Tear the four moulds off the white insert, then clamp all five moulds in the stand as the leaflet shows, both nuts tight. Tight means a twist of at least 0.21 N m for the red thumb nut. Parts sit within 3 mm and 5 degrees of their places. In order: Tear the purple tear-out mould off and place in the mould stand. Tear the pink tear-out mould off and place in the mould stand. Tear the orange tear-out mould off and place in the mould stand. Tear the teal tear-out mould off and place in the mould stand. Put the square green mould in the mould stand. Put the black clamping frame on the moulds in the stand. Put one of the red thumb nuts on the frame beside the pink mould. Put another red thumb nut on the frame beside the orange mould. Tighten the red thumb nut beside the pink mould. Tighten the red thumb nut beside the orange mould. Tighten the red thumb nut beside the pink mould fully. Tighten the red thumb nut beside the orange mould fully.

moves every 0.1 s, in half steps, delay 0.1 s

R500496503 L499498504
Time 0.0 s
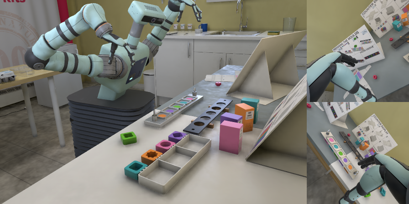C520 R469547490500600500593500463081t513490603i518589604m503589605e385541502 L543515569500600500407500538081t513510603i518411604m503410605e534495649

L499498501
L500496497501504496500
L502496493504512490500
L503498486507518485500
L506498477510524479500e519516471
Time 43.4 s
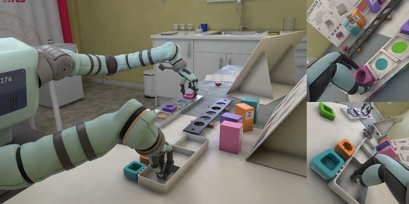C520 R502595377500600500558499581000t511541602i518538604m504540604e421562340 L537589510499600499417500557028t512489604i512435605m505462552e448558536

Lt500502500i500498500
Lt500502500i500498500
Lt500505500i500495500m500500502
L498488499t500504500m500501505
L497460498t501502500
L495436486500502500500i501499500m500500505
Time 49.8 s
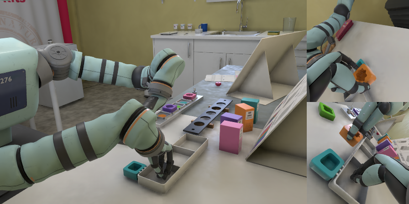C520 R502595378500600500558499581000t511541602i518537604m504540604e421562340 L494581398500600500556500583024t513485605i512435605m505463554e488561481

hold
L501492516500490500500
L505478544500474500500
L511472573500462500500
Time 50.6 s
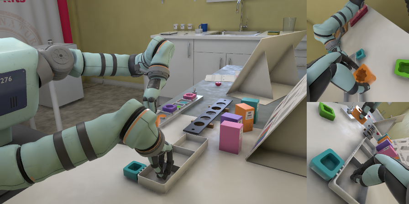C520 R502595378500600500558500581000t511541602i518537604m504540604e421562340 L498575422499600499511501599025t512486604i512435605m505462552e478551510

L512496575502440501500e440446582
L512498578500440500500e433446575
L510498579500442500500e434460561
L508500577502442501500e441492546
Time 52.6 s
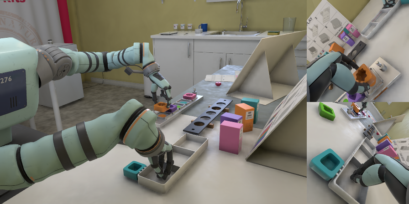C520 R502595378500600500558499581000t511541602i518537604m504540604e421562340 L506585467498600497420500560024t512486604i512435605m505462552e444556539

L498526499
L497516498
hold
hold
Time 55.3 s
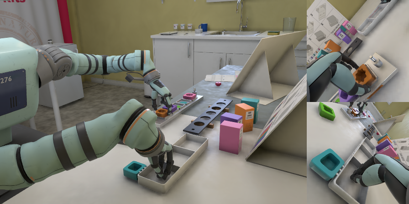C520 R502595378500600500558499581000t511541602i518537604m504540604e421562340 L506589467497600497420500560032t511491604i512431605m505463554e443557539

L495432476500512500500m500500506
L487436439500532500500m500500504e550456482
L481450410501542498500m500500503e566448471
Re500502503 L478466398501544498500e569436463
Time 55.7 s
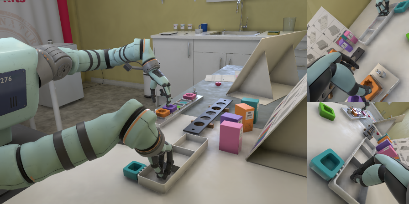C520 R502595378500600500558500581000t511541602i518537604m504540604e421563339 L504576458498600498431500572033t512492604i513429605m505464561e453546535

L479480400500544500500
L480488419497544500500
L482494430497544500500e544448460
L486494431497542500500e555502456
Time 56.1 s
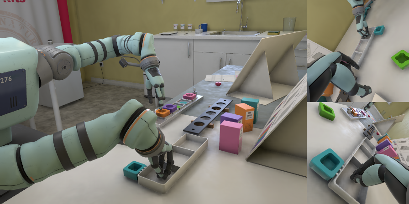C520 R502595377501600500558499581000t511541602i518537604m504540604e421562340 L500573438497600500458499591033t512492604i513430605m505463562e464531526

L485494425497542498500e566564444
L481498417497544498500e571586430
L478498408498550499500
L475500398500558500500
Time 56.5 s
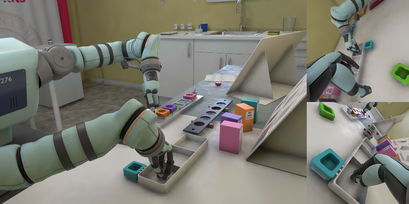C520 R502595377500600500558500581000t511541602i518537604m504540604e421562340 L496572421498600500491500600033t512492604i513430605m505463562e479546510

L475504395498558499500
L477508399498554499500
L477516402498548499500
L479526403498542499500
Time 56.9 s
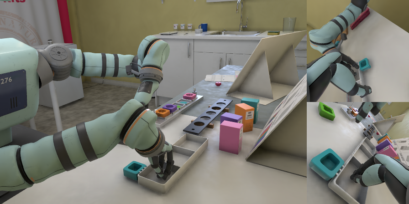C520 R502595377500600500558499581000t511541602i518537604m504540604e421562340 L490574399499600501534500594033t512492604i513430605m505463562e489555484

L482526420498534499500
L487522443497526498500
L492512470497514498500
L497502490498504499500
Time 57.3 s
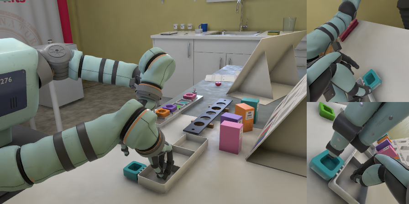C520 R502595377500600500558499581000t511541602i518537604m504540604e421562340 L487580383499600500556500583033t512492604i513430605m505463562e490558468

hold
hold
hold
L498516499500498500500
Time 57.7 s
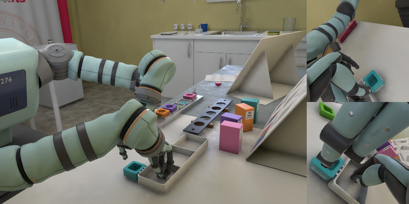C520 R502595377500600500558499581000t511541602i518537604m504540604e421562340 L487580383500600500556500583033t512492604i513430605m505463562e490559468

L498532499500496500500
L497538500500496500500
L497538500
L500532500
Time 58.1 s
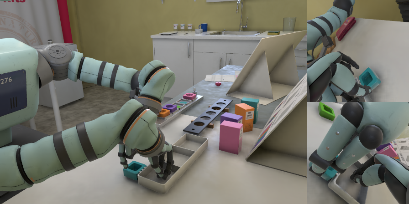C520 R502595377500600500558499581000t511541602i518537604m504540604e421562340 L486588383499600500554500584033t512492604i513430605m505463562e489564469

L500526500e491522496
L498514499e492516494
hold
hold
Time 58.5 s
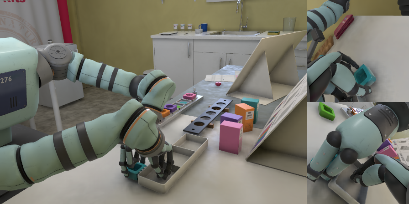C520 R502595377500600500558499581000t511541602i518537604m504540604e421562340 L486592383500600500554500584033t512492604i513430605m505463562e487567469

hold
Lt501494500i500506500
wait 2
Lt500496500i500501500
Lt500496500i500505500
Lt501488498i501513498m500500498
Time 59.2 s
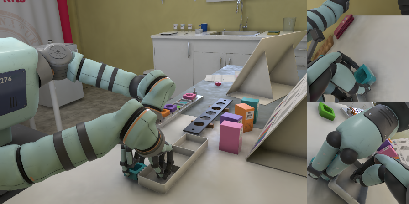C520 R502595377500600500558499581000t511541602i518537604m504540604e421562340 L487592383500600500554500584025t513487604i513435605m505463561e487567469

Lt501480496i502521496m500500497
Lt501479495i502521495
L495496504t501478495i502522495m500500497
L488492506m500500497
L485482507i503522495
L488474506t504478495m500500497
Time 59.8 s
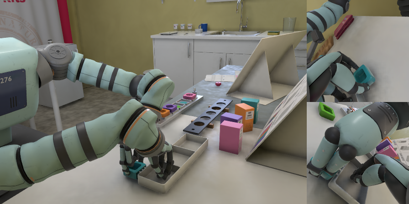C520 R502595377500600500558499581000t511541602i518537604m504540604e421562340 L485591383500600500554500584024t511486604i512435605m505463558e487566471

L492462504
L494452501
L498460499t502478495m500500498
L498480499
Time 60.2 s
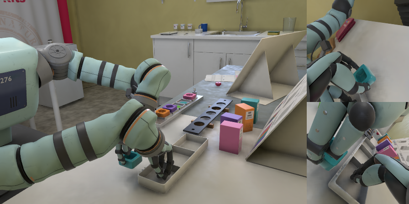C520 R502595377500600500558499581000t511541602i518537604m504540604e421562340 L484582384500600500554500584024t513486604i513436605m505463555e489560471

hold
Lt501478495m500499499
hold
R498494499 L507492517500494500500
R498470499 L518482550500482500500
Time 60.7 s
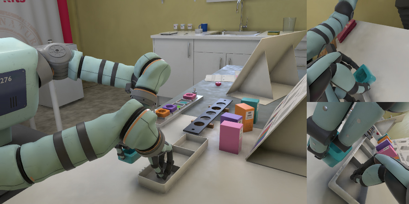C520 R502595377500600500558500581000t511541602i518537604m504540604e421562340 L484581385500600500554500584025t513486604i513436605m505462553e489560473

R497442500 L528476580502472501500
R495422504 L535472602500468500500
R494426501 L536472613500464500500e469474611
R496442499 L538478614502460501500
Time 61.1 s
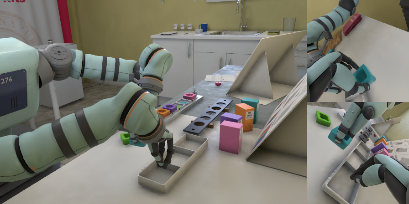C520 R503583377500600500558500581000t511542602i518538604m504540604e423554338 L492576403500600499534501594025t513486604i513436605m505462553e485554496

R497464498 L539484613502456501500
L541490614503450500500
L542496615503450500500
L542498615502452501500e428444579
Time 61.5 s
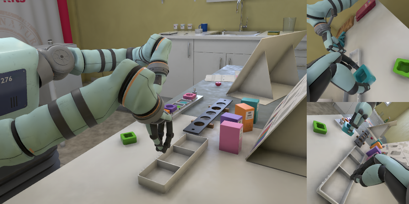C520 R503577377500600500558500581000t511542602i518538604m504540604e423552338 L502574429500600499499501600025t513486604i513436605m505462553e471541520

L540498615502456501500e431474564
L538498614503458500500e442514549
L537496619503454500500
L539500620503448500500
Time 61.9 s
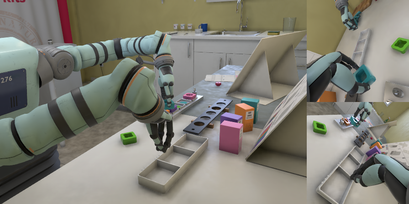C520 R502577377500600500558500581000t511542602i518538604m504540604e423552338 L512574453500600499466501594025t513486604i513436605m505462553e457543532

L543500618503448500500
L541504617503456500500
L540506615503460500500
L538512614503460500500
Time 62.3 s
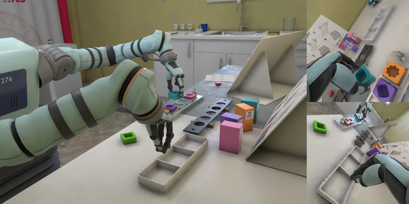C520 R503577377500600500558500581000t511542602i518538604m504540604e423552338 L522574479500600499435501576025t513486604i513436605m505462553e448549538

L533512601503466500500
L524508579503472500500
L515504551503480500500
L504504522
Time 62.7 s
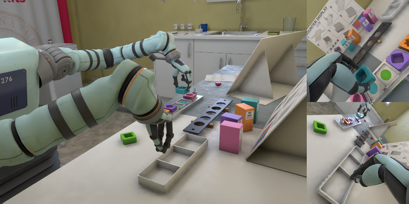C520 R503577377500600500558500581000t511542602i518538604m504540604e423552338 L529577498500600499419500559025t513486604i513436605m505462553e445551539

L498504506
hold
hold
hold
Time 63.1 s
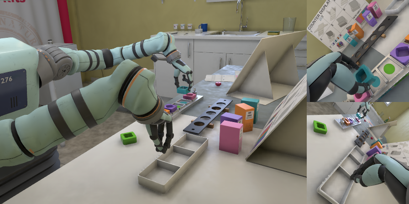C520 R503577377500600500558500581000t511542602i518538604m504540604e423552338 L530578500500600500418500558025t513486604i513436605m505462553e445551539

hold
L496496499
L496494499
L496494499
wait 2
L496518499499500502500
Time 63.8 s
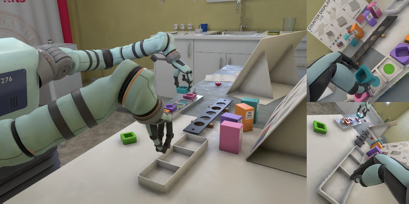C520 R503577377500600500558500581000t511542602i518538604m504540604e423552338 L530578500500600500418500558025t513486604i513436605m505462553e444551539

L496540499
L497542500
L497534500502500501500
L496524499
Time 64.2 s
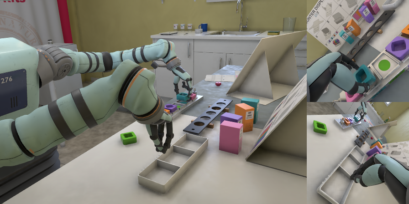C520 R503577377500600500558500581000t511542602i518538604m504540604e423552338 L529587500498600500418499558025t513486604i513436605m505462553e444555539

L496514499
hold
L497500500
hold
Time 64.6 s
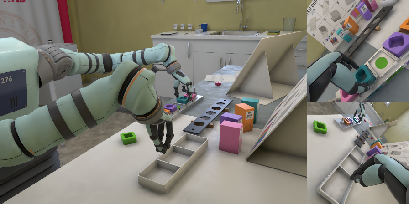C520 R503577377500600500558500581000t511542602i518538604m504540604e423552338 L529589500498600500418498557024t512486604i513436605m505462553e443556539

hold
L497496500t501489498i501512498
Lt500501500i500501500
Li500499500
Lt500501500i500498500
Lt500502500i500498500
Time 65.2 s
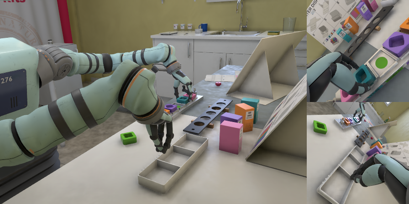C520 R503577377500600500558500581000t511542602i518538604m504540604e423552338 L529589500498600500418498557027t513488604i512433605m505462553e443556539

Lt500503500i500498500
Lt500505500i500496500m500501503
R493494492500502500500t504519489i498487493m500493496 L497490500m500500505
R476486472500514500500t503505497i499500499m500504500 L497470500t500502500i500498500m500500505
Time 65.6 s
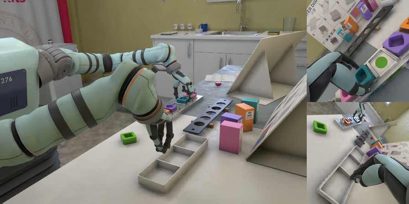C520 R502576377500600500559500581000t511542602i518538604m503540604e423552338 L529589500498600500418498557033t512492604i512430605m505463556e443556539

R455480450500526500500t502480503i502522504m500522503 L496454499m500500505
R439476428500534500500t501463503i501532502m500534502 L495452496m500500504
R430472417500540500500t501464504i501530502m500530502 L495460496498500499500m500501504
R426474411502538501500t501474501i499517499m501516499 L496476499
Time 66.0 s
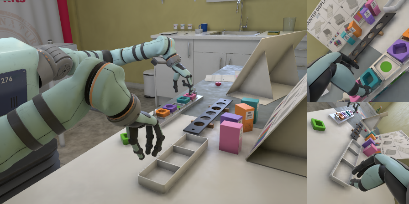C520 R490572362501600500577499564038t512515605i519564607m502568607e411555320 L529580500499600500418499558034t512492604i512429605m505463561e444552539

R429476411502536501500t501489499i499510498m501507498
R429478414500544503500m501503499
R430480417500552503500
R428482415502552501500i500502500
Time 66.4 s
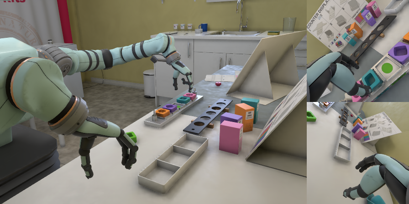C520 R474568344501600500594499535057t513505604i518574605m503575605e393552304 L529579500499600499418499557033t512492604i512429605m505464562e444551539

R426482411502552501500e416480452
R427482407500550503500e415476460
R428482405499548502500e413470466
R427480407499548502500e411464472
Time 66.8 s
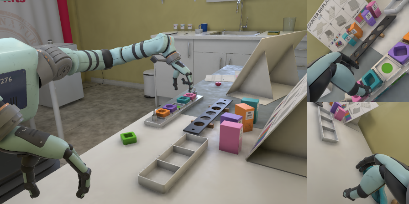C520 R458564324501600500600499497058t513504604i518575605m503575605e372547294 L529579500499600499418499557033t512492604i512429605m505464562e444551539

R427482410500548503500e413464481
R425482409502548501500
R425482409500548500500
R424482408499550502500
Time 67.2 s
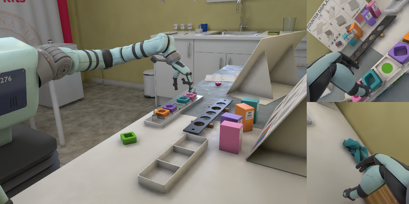C520 R442561305501600501592499461058t513504604i518575605m503575605e352538292 L529579500499600499418499557033t512492604i512429605m505464562e444551539

R425482409499552502500
R429482411499552502500
R430482412499550502500
R430480412500544500500
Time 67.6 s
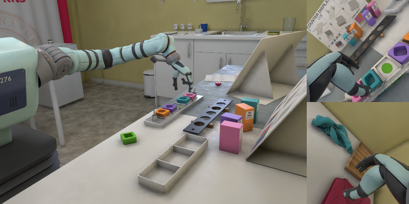C520 R426558285500600500571500429058t513504604i518575605m503575605e336527295 L529579500499600499418499557033t512492604i512429605m505464562e444551539

R428480413500540500500
R428480413499540502500
R434480417499538502500
R447484434499532502500
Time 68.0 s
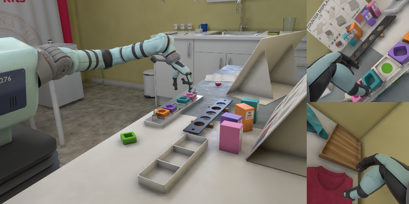C520 R411554267500600501547500412058t513504604i518575605m503575605e326517301 L529579500499600499418499557033t512492604i512429605m505464562e444551539

R460488453499524502500
R478494476500514500500
hold
hold
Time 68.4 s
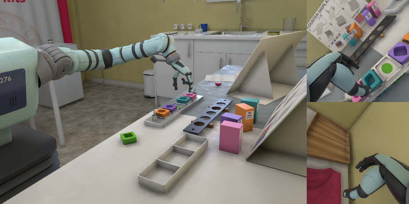C520 R406553260500600501536501407058t513504604i518575605m503575605e325515302 L529579500499600500418499557033t512492604i512429605m505464562e444551539

hold
hold
hold
L499498502
R499498502
L499496502
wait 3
B500504500
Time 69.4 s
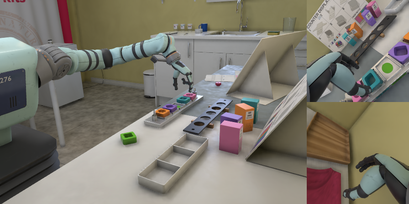C520 R406553261500600501536501407058t513504604i518575605m503575605e325515302 L529579500499600500418499557033t512492604i512429605m505464562e444551539

B499509500
L499500504 B498515500
B497522500
B496528500
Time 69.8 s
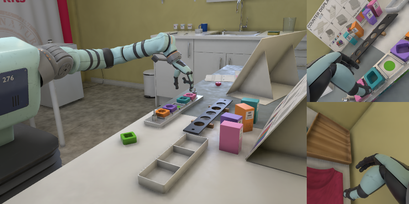C520 R408553265500600501536501407058t513504604i518575605m503575605e328515308 L531579504499600500418499557033t512492604i512429605m505464562e447551545

B495533500
B494538500
R498496503 B494543500
B494549500
